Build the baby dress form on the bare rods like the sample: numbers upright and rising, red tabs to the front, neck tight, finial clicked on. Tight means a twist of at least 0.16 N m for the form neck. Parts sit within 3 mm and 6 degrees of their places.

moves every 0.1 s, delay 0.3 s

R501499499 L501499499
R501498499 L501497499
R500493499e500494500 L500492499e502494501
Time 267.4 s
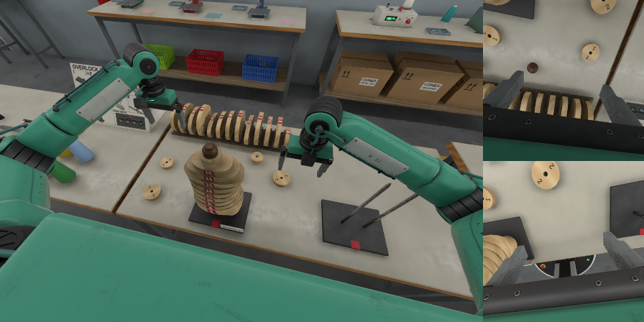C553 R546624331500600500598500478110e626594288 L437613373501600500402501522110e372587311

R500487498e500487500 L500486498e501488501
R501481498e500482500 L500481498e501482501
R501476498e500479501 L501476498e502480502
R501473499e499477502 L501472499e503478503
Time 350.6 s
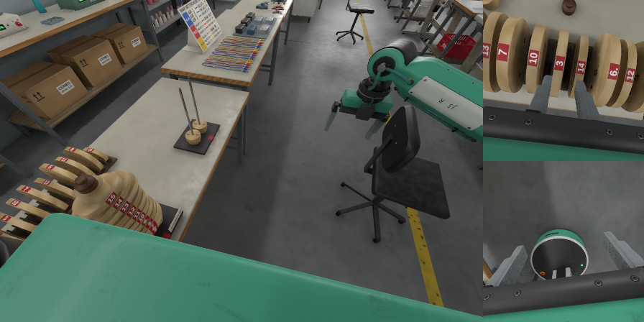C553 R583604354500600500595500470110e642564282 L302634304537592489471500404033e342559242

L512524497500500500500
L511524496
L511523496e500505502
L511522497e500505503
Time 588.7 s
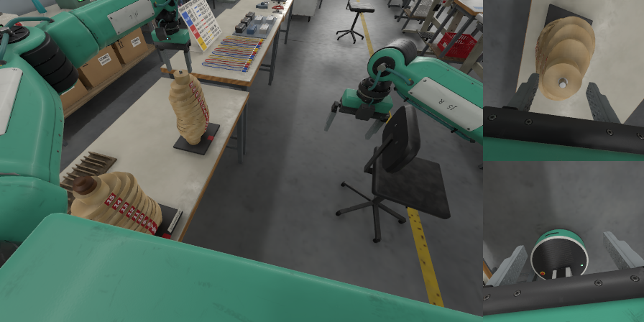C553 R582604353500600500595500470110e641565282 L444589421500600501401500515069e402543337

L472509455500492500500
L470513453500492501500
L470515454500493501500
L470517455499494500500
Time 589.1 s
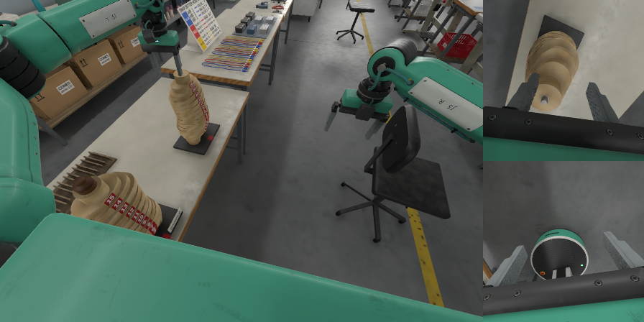C553 R582604353500600500595500470110e641565282 L436588409499600501400499507069e387543329

L470519455499494499500
L470520456499495499500e469508464
L470522457499495500500
L471522458500496500500
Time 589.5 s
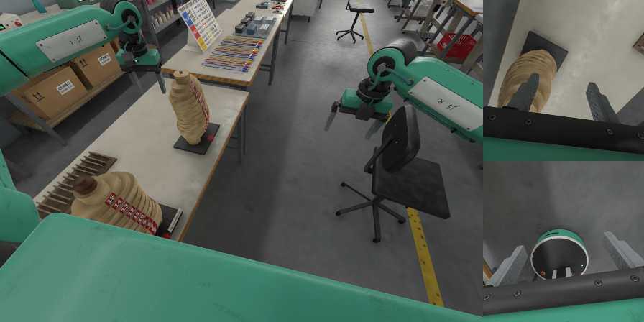C553 R582604354500600500595500470110e641565282 L424595391498600502400498496069e369547314

L471524459500497499500
L470525459499498499500
L471526460499498499500
L471526460
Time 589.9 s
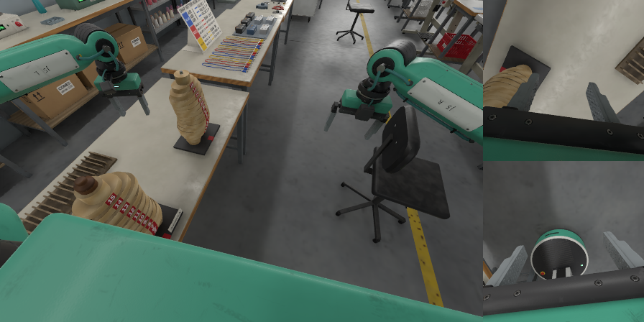C553 R582604354500600500595500470110e641565282 L411604373499600502401499489069e356552297

L471527460499499499500
L472526461499498499500
L472526460500497499500e491505456
L471526459500497500500e493504454
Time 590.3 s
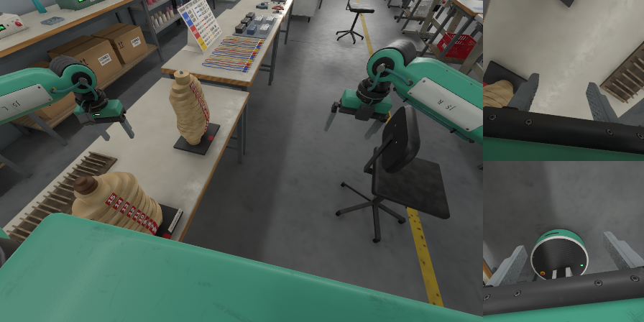C553 R582604354500600500595500470110e641565282 L398616357500600501401500486069e347556277

L471525459500497500500e496503455
L471524459500497500500e498501456
L472524458500497500500e499499455
L471524458500496500500e502498458
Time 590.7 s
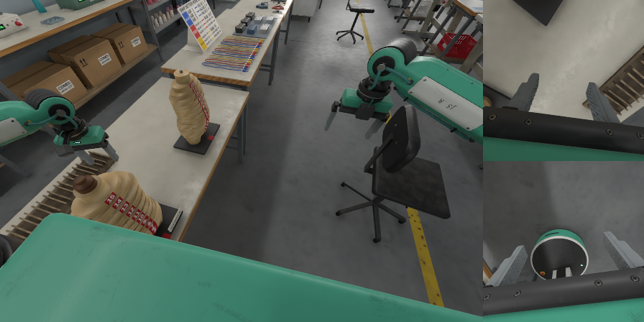C553 R582604354500600500595500470110e641565282 L386627340501600501401501483069e342557258

L471523458499495500500e504498460
L472522458500495500500e505496461
L472523458500496500500e506496463
L471523457500495501500e507497464
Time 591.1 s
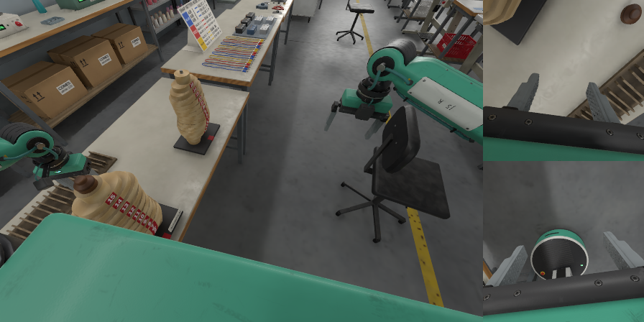C553 R582604354500600500595500470110e641565283 L373638324501600501402501478069e342557238

L471522458500495501500e508498466
L473520460500495501500e509497470
L477517464500495500500
L482513472500496500500
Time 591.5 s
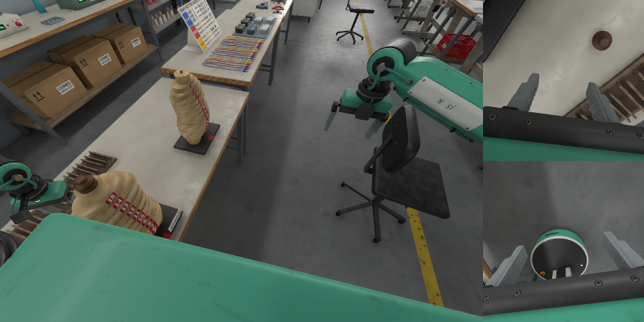C553 R582604354500600500595500470110e641565283 L361648306501600501404501471069e345556221

L487509480500497501500
L493505488
L498502494
hold
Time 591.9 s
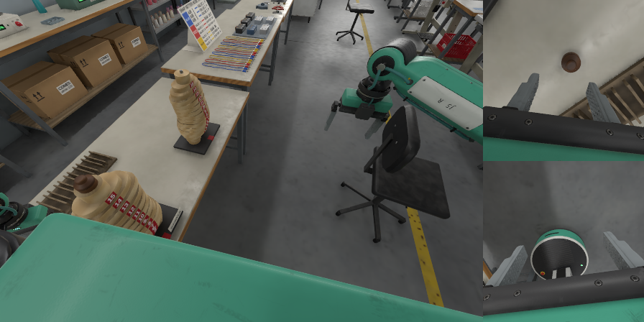C553 R582604354500600500595500470110e641565283 L351656292501600501406501465069e349554211

hold
hold
hold
hold
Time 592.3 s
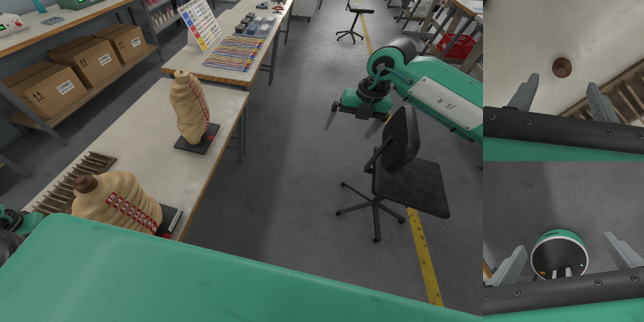C553 R582604354500600500595500470110e641565283 L349658289500600501407500464069e349553209

L501498500
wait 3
L500506501500500500495e498506504
L500513502
L500519503500500500495
L501522503
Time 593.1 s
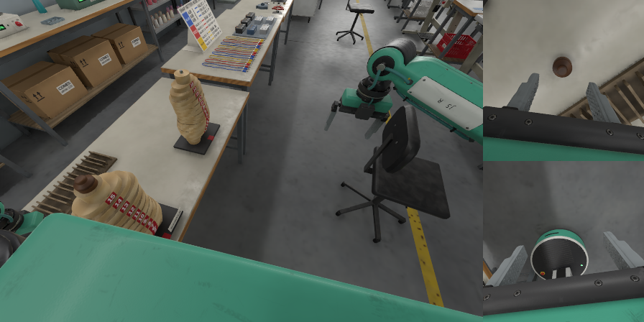C553 R582604354500600500595500470110e641565283 L349658289500600501407500464069e349553209

L500522502500499500495
L500520501
L500516500500500500495e494498519
L501512499e495495518
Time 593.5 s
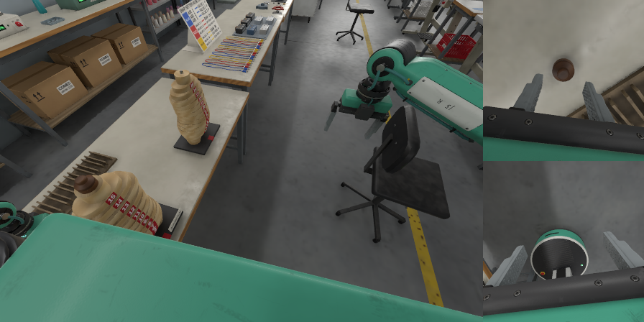C553 R582604354500600500595500470110e641565283 L349666291500600500407500463058e347556214

L501506498500500501496
L501502498
L501499499
hold
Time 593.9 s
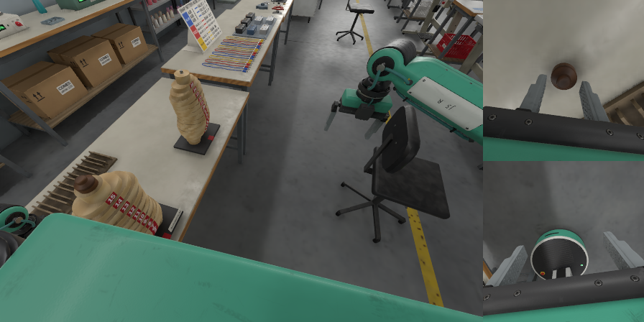C553 R582604354500600500595500470110e641565283 L349673291501600500407500463048e345556221

L500499500500500500460
L500499500500500500460
L501499499500500500477
hold
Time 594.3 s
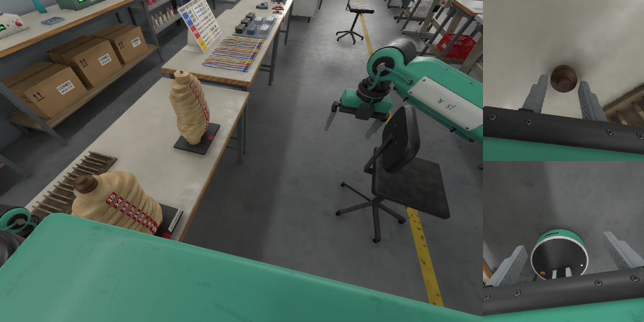C553 R582604354500600500595500470110e641565283 L349674291500600500407500463044e345556222

L501498499
L501490499
L501480500
L504473502500500499500e503493490
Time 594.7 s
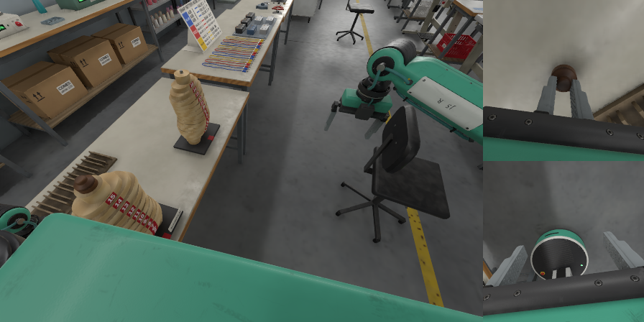C553 R582604354500600500595500470110e641565283 L349674291500600500407500463020e345556222

Re500499500 L510470507499501498500e502496492
L518469515498501497500e500499502
L526470522497501497500e497502512
L532471528496501496500
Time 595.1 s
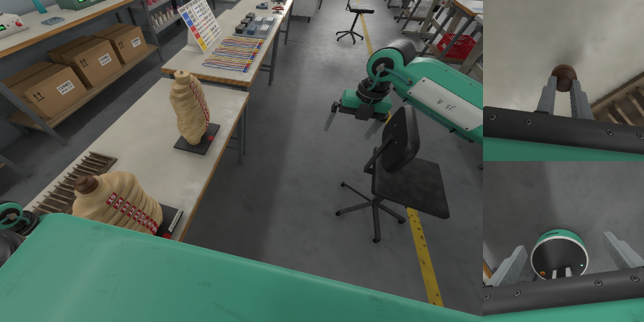C553 R582605354500600500595500470110e641566283 L350666292501600500407501463020e346554219

L535473532496501495500
L536474533496501495500
L536472535497501496500e494507537
L534472535497501496500e495509537
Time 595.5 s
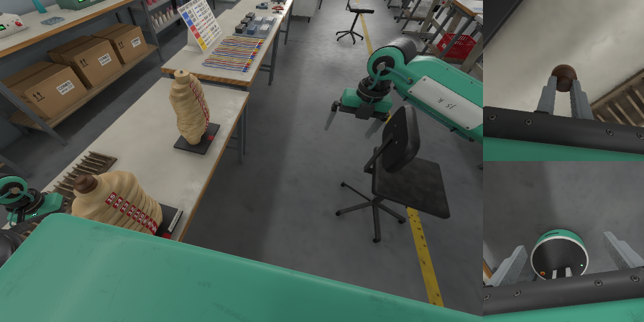C553 R582604354500600500595500470110e641565283 L361653302506600495407504464020e345553222

L533471536498501497500e496507539
L531470536499501498500e498505540
L530470536499501498500
L528469537
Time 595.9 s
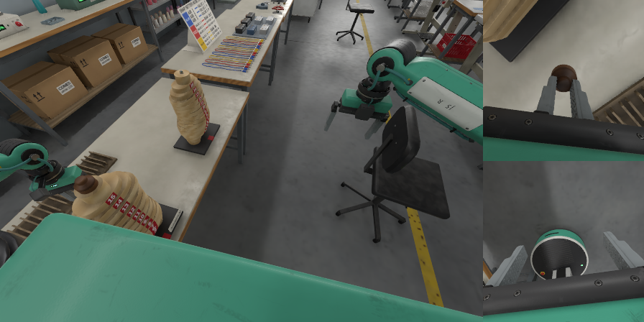C553 R582604354500600500595500470110e641565283 L376642317512599490406508465020e342556237

L527469538
L526468538502500500500
L526468538
L525466539502501501500
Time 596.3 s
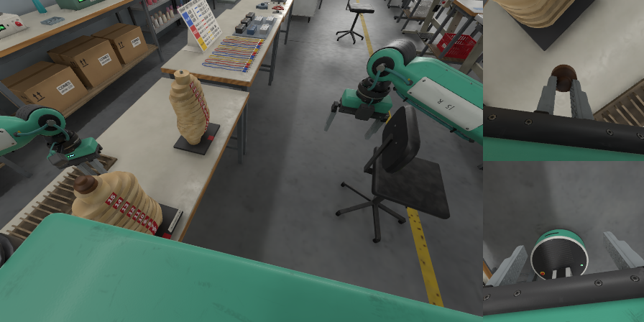C553 R582604354500600500595500470110e641565283 L388629333514598488406509466020e342557253

L523467539502501502500
L522466539503500502500
L521466539504500502500
L520466540504500503500e518490541
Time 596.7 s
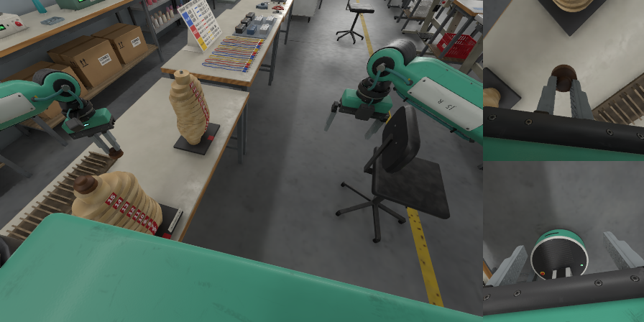C553 R582604354500600500595500470110e641565282 L398616350513599490406509467020e345556271

L520467540504500503500e521486542
L521467541503500503500
L522469541503499503500
L523470542504499503500
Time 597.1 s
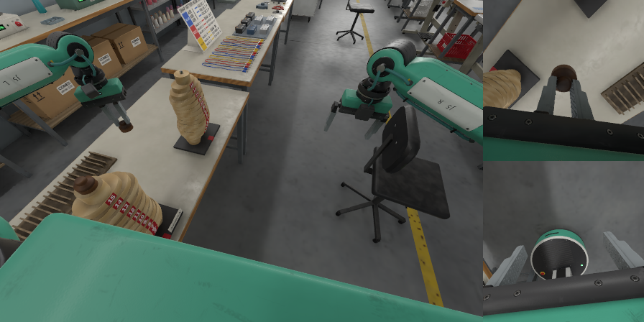C553 R582604354500600500595500470110e641565282 L407602367509599495406507468020e351554288

L523473542503499503500
L525474543503500502500
L526477544503499502500
L526480545502499502500
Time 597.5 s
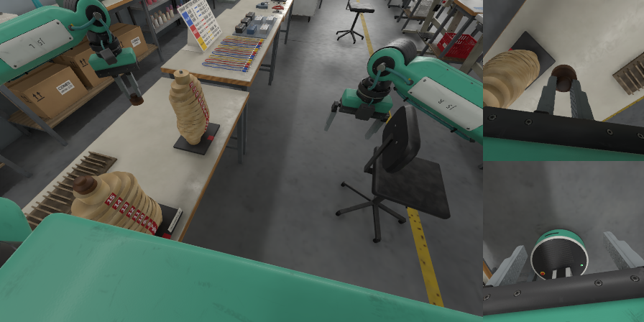C553 R582604354500600500595500470110e641565282 L416589385505600499406505467020e361548305

L527483545502499502500e548485538
L529488544501499502500
L529492543501498502500
L527496539
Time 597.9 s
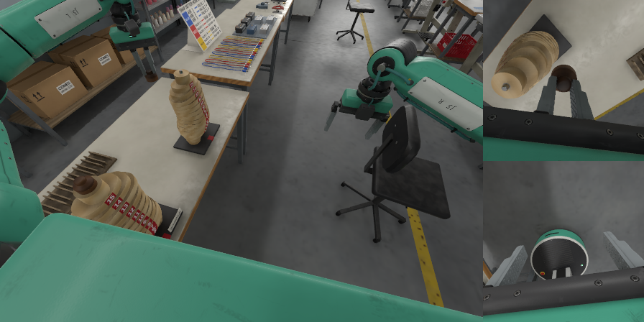C553 R582604354500600500595500470110e641565282 L427580404503600501406503466020e377543321

L523499533500499501500
L517501524500499501500
L512502516
L505501507
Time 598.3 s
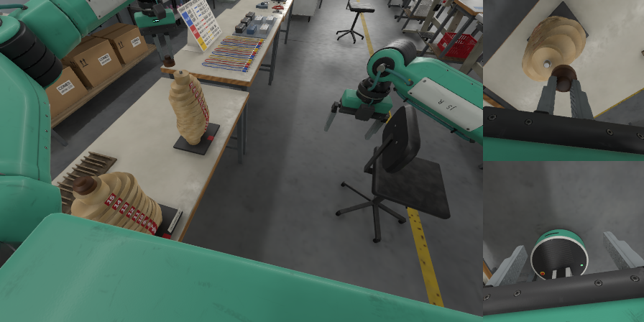C553 R582605353500600500595500470110e641565282 L438578422501600501407501464020e399539335

hold
hold
hold
hold
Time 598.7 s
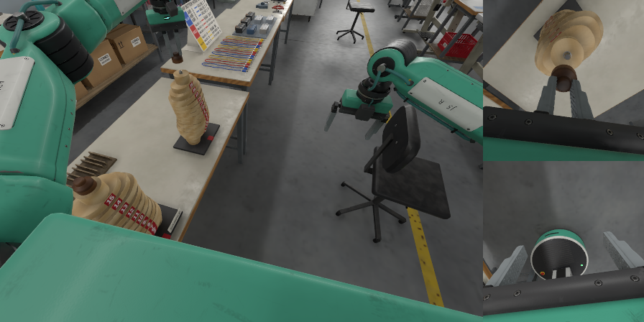C553 R582604353500600500595500470110e641565282 L443579428500600501407500463020e412538340

hold
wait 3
L502503491
L504507485
L504510484499499500500
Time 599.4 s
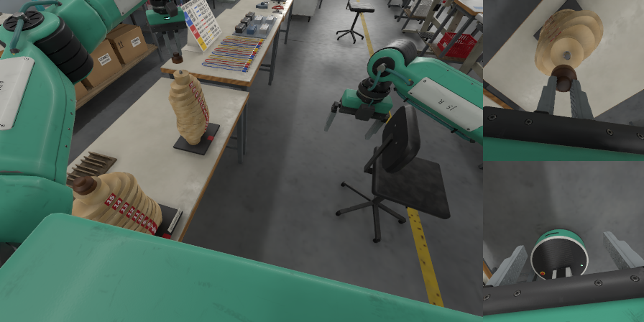C553 R582604353500600500595500470110e641565282 L443579428500600501407500463020e412539340

L504512486
L503512491
L502511496
L500509498
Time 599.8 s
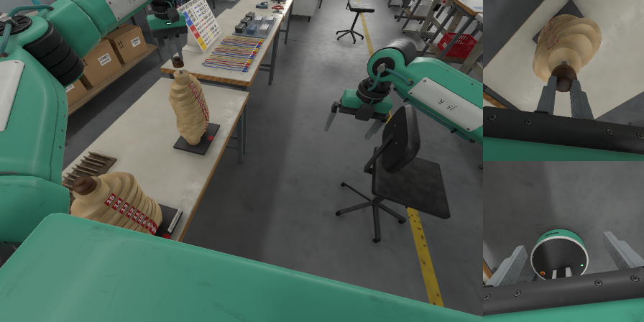C553 R582604353500600500595500470110e641565282 L444582424500600500407500463020e407540338

L500509498
L500509498
L500511498
L500511498
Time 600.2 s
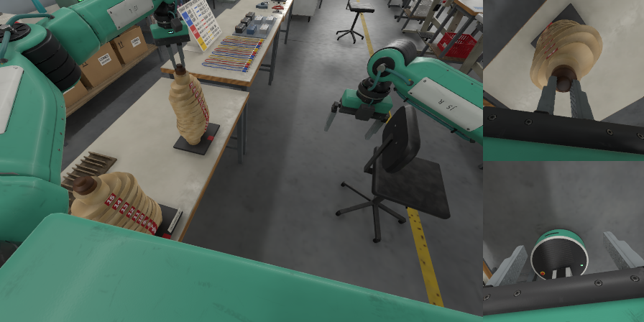C553 R582604353500600500595500470110e641565282 L445587422500600500407500463020e404542338

hold
hold
L499507498
L499503498
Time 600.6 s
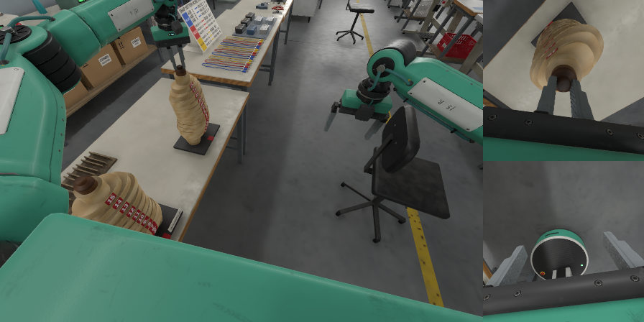C553 R582604354500600500595500470110e641565282 L445587423500600501407501462020e404543339

L500498498
L500495497
L500494497
hold
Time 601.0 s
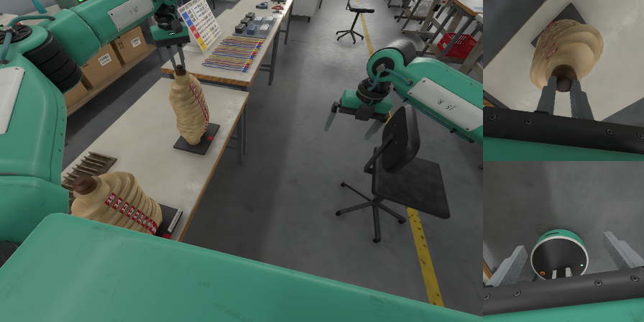C553 R582605354500600500595500470110e641565282 L445587423500600500407500462020e404543338

hold
hold
hold
hold
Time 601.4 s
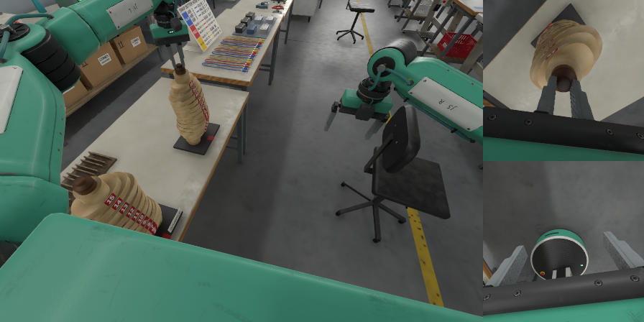C553 R582604353500600500595500470110e641565282 L445586422500600500407500463020e404542338

L500501498
L500503498
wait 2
L500500498500501500520
hold
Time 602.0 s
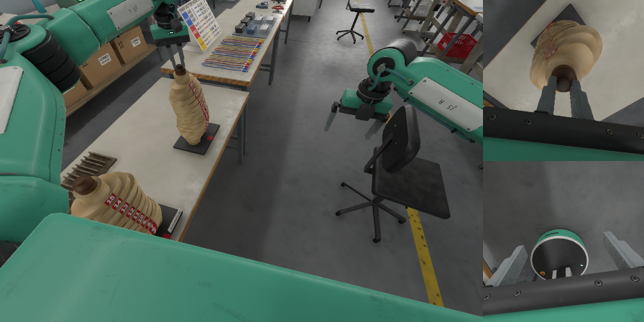C553 R582604353500600500595500470110e641565282 L445587422500600500407500462020e404543338

hold
L500499499
L500497499
L500490499
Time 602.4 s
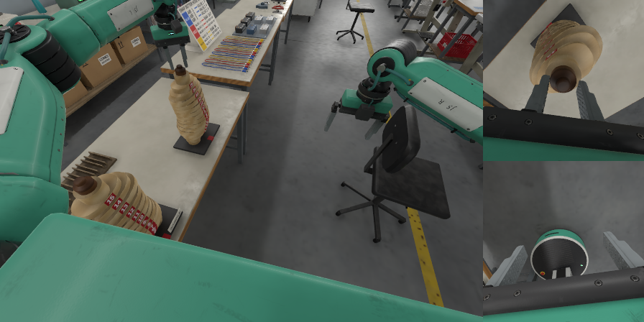C553 R582604353500600500595500470110e641565282 L445587422500600500407500463040e404543338

L500480498
L501472496
L501467492
L501465482
L500465471
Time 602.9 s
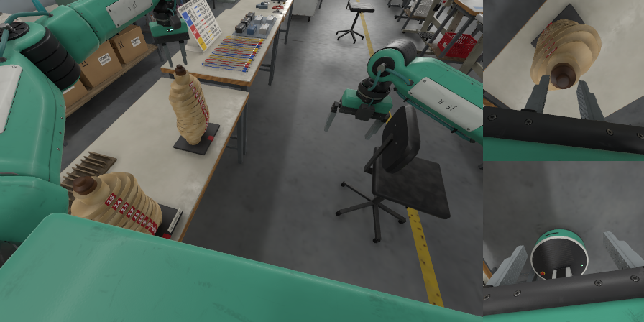C553 R582604353500600500595500470110e641565282 L445584422500600500407500463040e405541338

L500468460
L501472454e473489483
L502480455
L502486460
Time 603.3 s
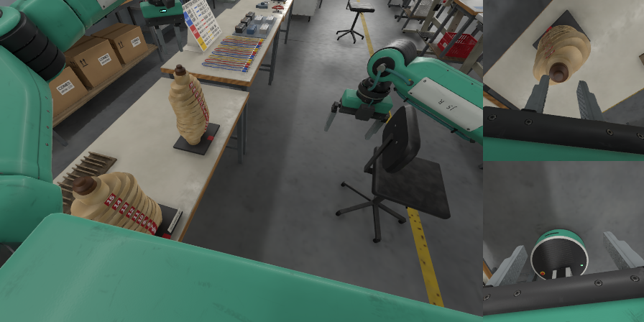C553 R582604353500600500595500470110e641565282 L445570416500600500407500463040e400535335

L502492469
L501495477
L501498488
L500499495
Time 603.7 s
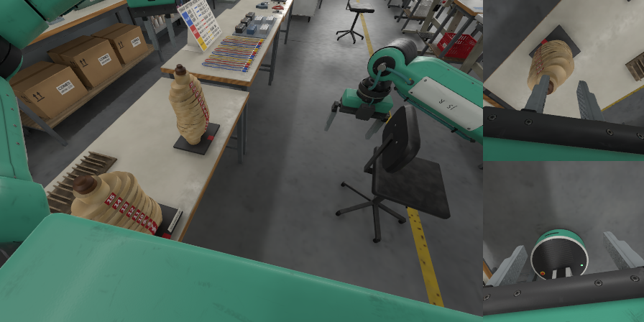C553 R582604354500600500595500470110e641565282 L445560398500600501407500463040e389532328

hold
hold
hold
hold
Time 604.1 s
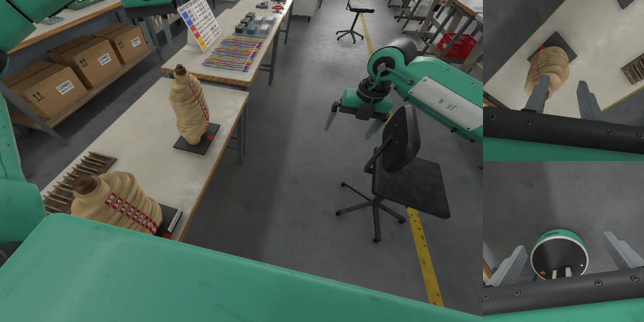C553 R582604354500600500595500470110e641565282 L445559392500600500407500463040e385532325

hold
hold
hold
hold
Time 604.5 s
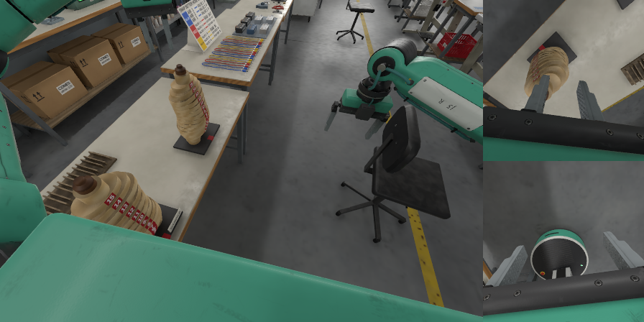C553 R582604354500600500595500470110e641565282 L445559392500600500407500463040e385532325

hold
hold
hold
hold
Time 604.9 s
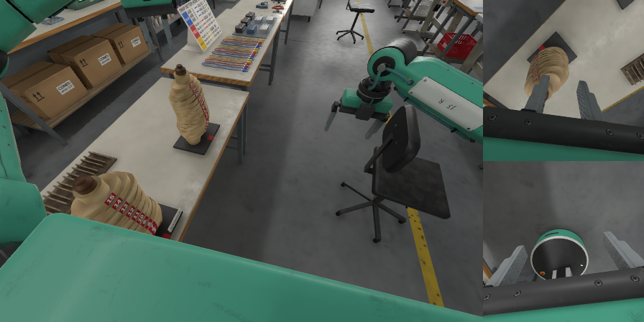C553 R582604354500600500595500470110e641565282 L445559392500600500407500463040e385532325

done
